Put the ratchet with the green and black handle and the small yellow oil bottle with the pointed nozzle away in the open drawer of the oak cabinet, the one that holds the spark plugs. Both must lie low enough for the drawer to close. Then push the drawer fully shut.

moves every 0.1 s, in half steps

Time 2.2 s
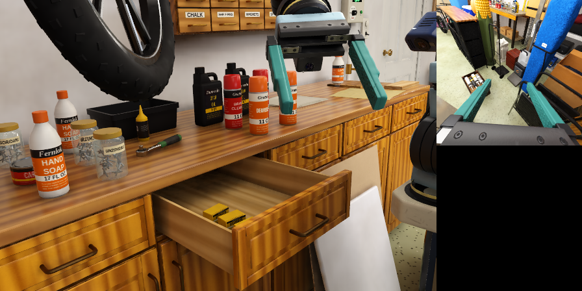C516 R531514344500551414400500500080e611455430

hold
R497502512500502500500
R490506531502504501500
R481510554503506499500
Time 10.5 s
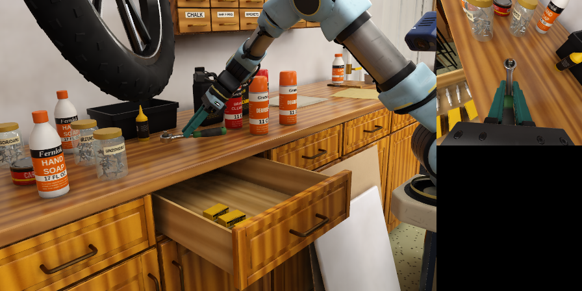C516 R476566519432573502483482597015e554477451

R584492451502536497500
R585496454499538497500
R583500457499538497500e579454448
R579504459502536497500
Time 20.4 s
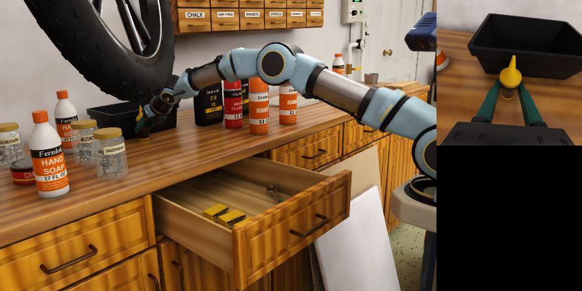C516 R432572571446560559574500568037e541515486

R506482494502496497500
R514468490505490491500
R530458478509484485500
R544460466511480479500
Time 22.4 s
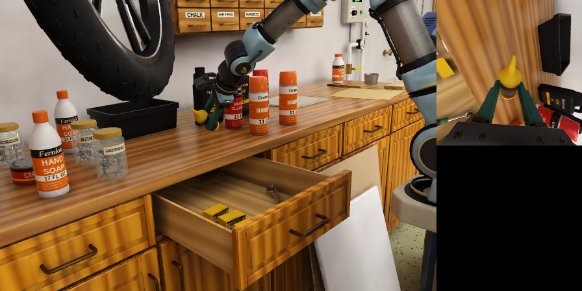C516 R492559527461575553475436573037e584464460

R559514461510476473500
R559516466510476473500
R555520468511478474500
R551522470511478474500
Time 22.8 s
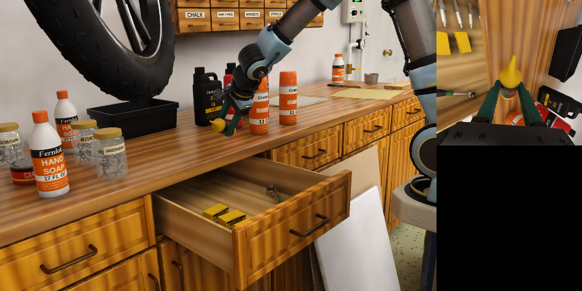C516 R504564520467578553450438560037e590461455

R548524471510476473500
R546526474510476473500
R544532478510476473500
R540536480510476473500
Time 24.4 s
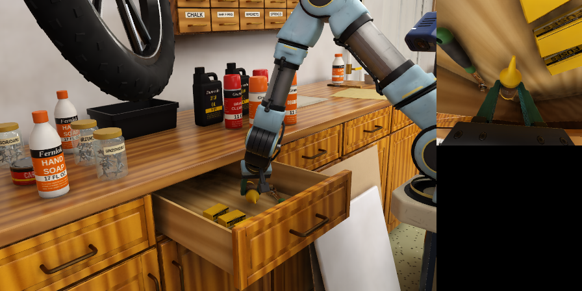C516 R521614515491580559401496490037e563479471

R495546504502490492500
R499528502501494494500
R500512500
hold
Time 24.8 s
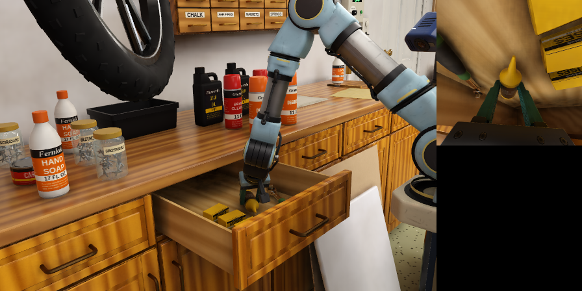C516 R520620515492580559401500486037e557485474

hold
R500498500500500500521
hold
hold
hold
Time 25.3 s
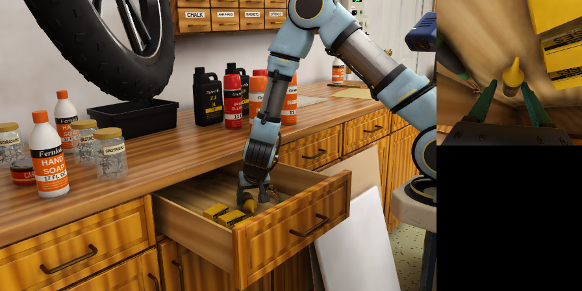C516 R520620515492580559401500486058e557485474

hold
hold
hold
hold
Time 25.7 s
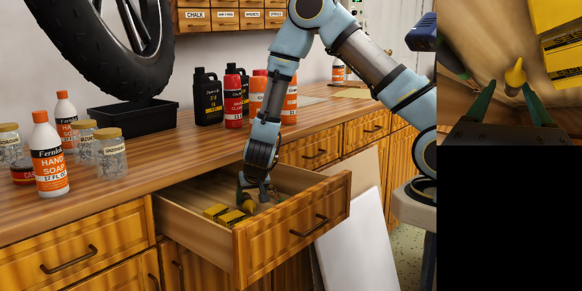C516 R520620515492580559401500486058e557485474

R501480494
R500458488502500501500
R501434479
R502416471504500500500
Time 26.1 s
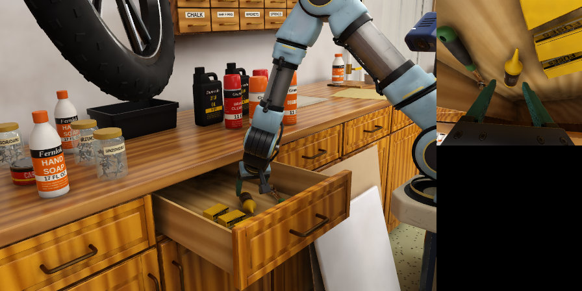C516 R520609512492579560401500486058e562479469

R499406460504502500500
R501406449504502500492
R506412440504502500500
R509422428504504500485
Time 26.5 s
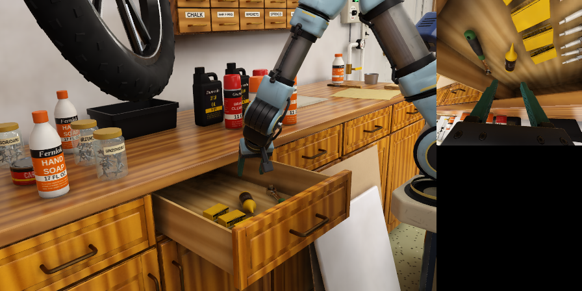C516 R521589499492577563401499488046e574466454

R515440418506504499500
R519456408506504499493
R523474401504504498500
R525486398504504498493
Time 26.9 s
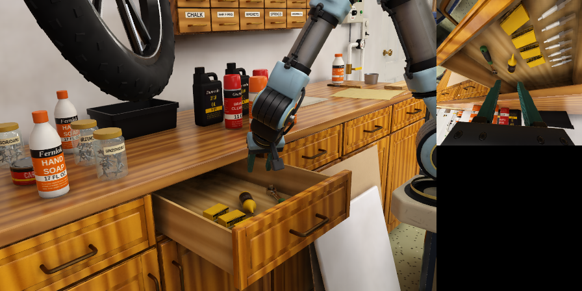C516 R525581478494575566401501490032e582461443

R530498398
R532504398501504498493e493500477
R532508398501504498500
R533514401501504498492
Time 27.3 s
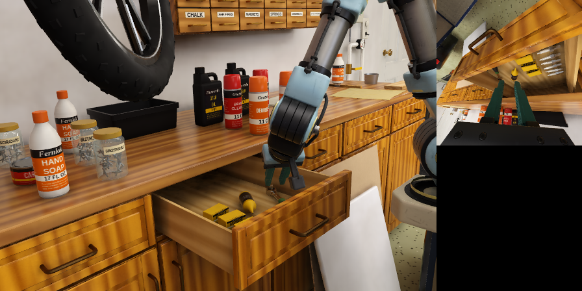C516 R532582456496574567400501492018e582461436

R533518401
R531526404498502499494
R521542417
R507558436499502502494
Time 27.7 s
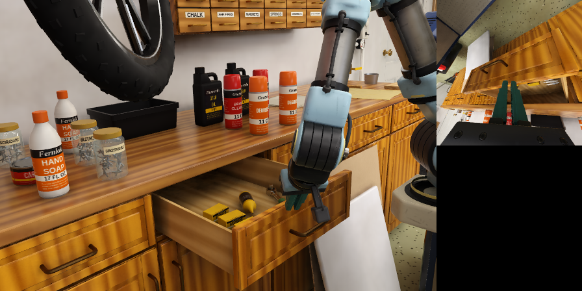C516 R538589436497574567400501493002e572464430

R491562473
R481556505499502502500
R482542515
R485526512499500502500
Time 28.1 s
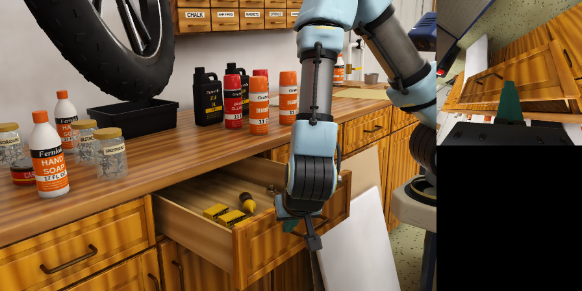C516 R535600436497574567400500495000e558473428

R493512507
hold
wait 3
R500498500
R499498502
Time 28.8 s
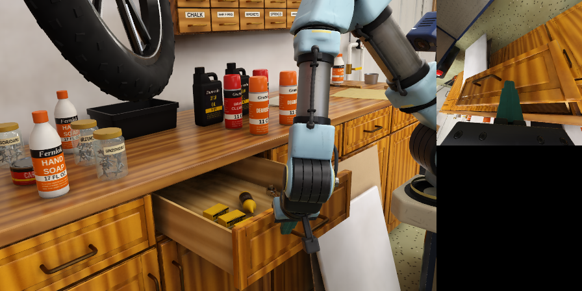C516 R534601436496574567400500495000e556474428

hold
hold
hold
R493498507
R484498518
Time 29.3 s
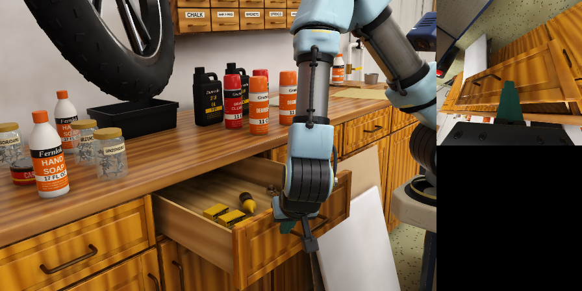C516 R533601437496574567400500494000e556474429

R475500529
R468500537
R461498544
R452498555
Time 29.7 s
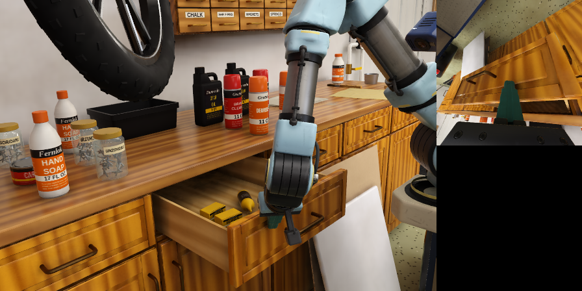C516 R527601445497574567400500495000e556474433

R448498557
R448498557
R448500557
R448500557
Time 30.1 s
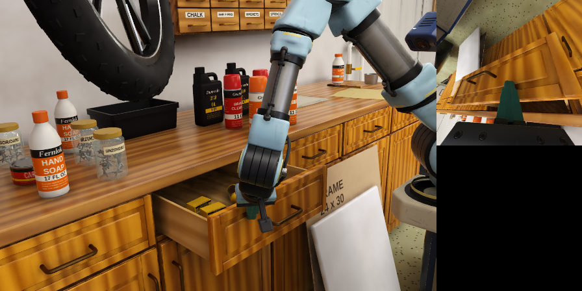C516 R516601456497574567400500495000e554476439

R447500559e490514536
R445500558
R445500558
R447500556
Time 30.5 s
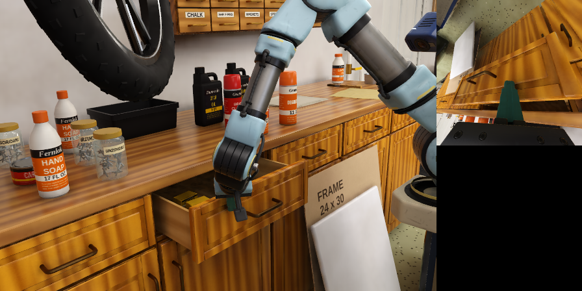C516 R504601469497574567400500495000e551479446

R447500556
R447500556
R447500556
R447500556
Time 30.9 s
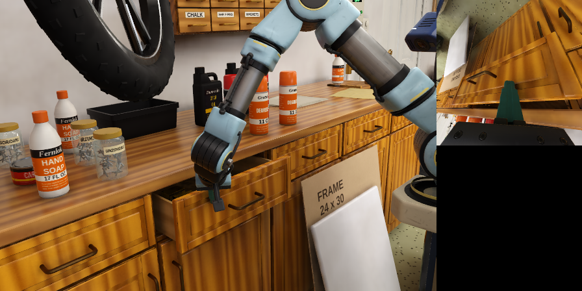C516 R493601481497574567400500495000e548483452

R450500554499498502500
R455500547
R463500538
R469500531
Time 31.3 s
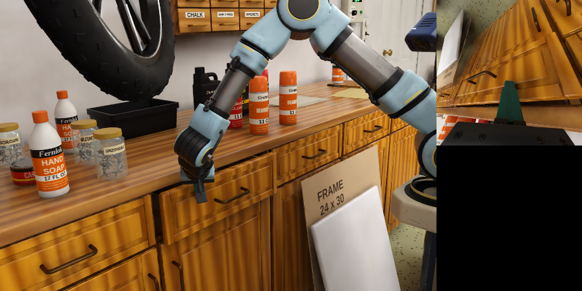C516 R484601491497574567400500495000e546487456

R476500523
R483500516
R490500508
hold
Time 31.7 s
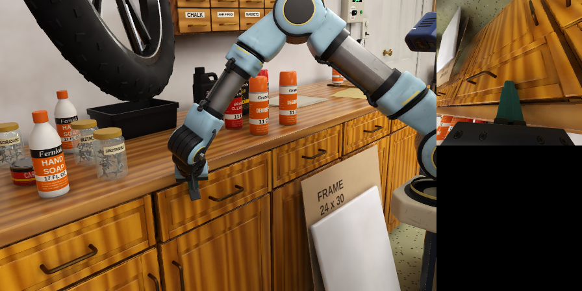C516 R481601494497574567400500495000e545489458

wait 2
R497500501
R495500504
R491500506
R490500508
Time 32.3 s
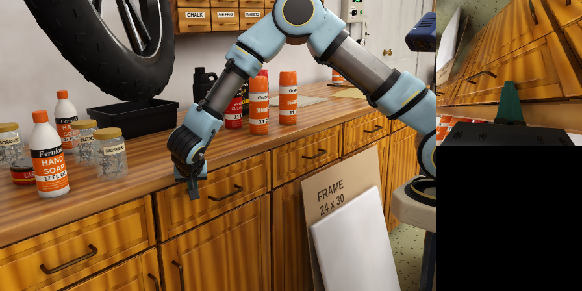C516 R480601495496574567400500495000e544489458

R490500508
R491500506
R490500508
R500500500500500500500
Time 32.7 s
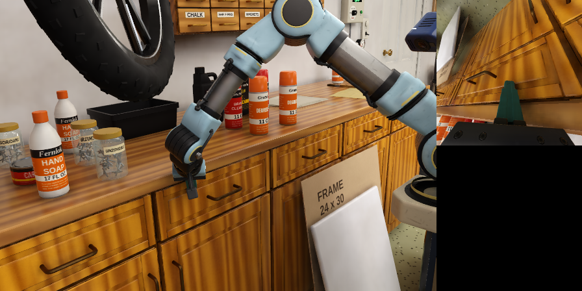C516 R479601496497575567400501495000e544490459

hold
hold
hold
hold
hold
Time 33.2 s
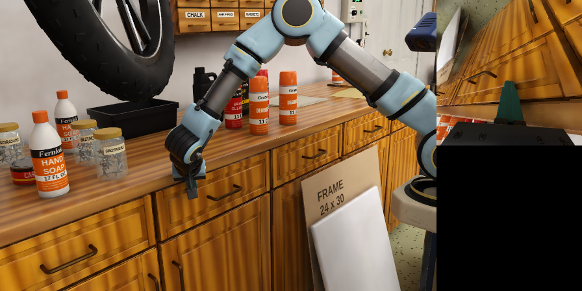C516 R479601496497574567400501495000e544490459

R508496491501498503516
R518488478501498503532
R532474463
R542462455500500500539
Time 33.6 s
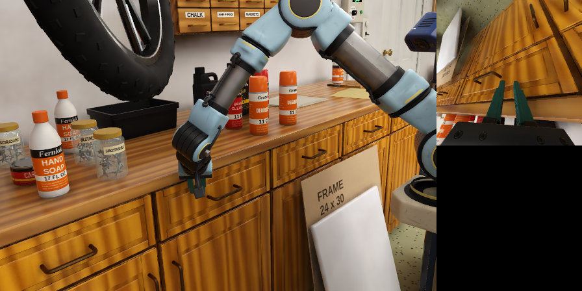C516 R484597490495574567400499494023e547486456

R543452454
R541448457498500499537
R534454464
R526462474501502498535
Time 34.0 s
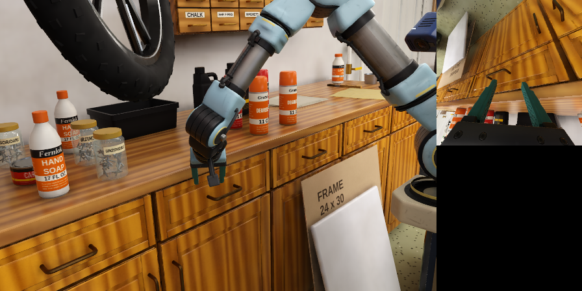C516 R492587481495574567400499494059e556476451

R516472482
R510480487500500500500
R508490495
R503496499
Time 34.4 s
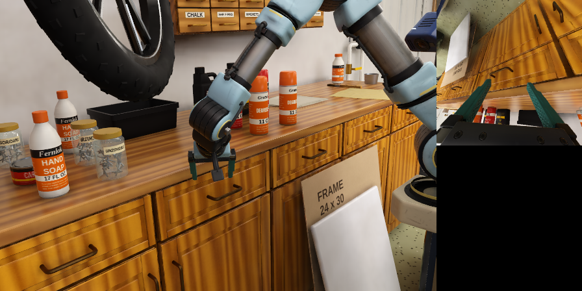C516 R494584479496574567400500494080e560473449

hold
hold
hold
hold
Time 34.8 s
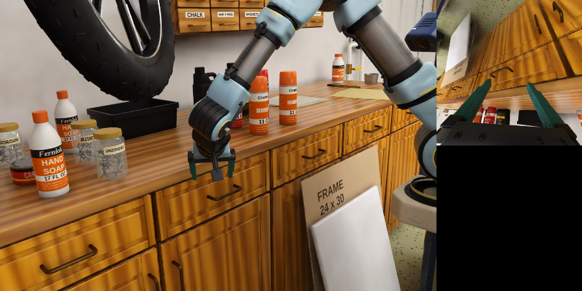C516 R494584479496574567400500494080e560473449

hold
hold
hold
hold
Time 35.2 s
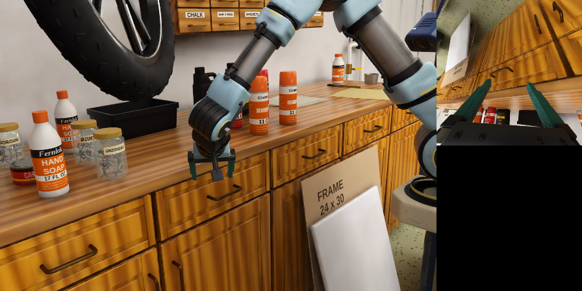C516 R494584479496574567400500494080e560473449

done
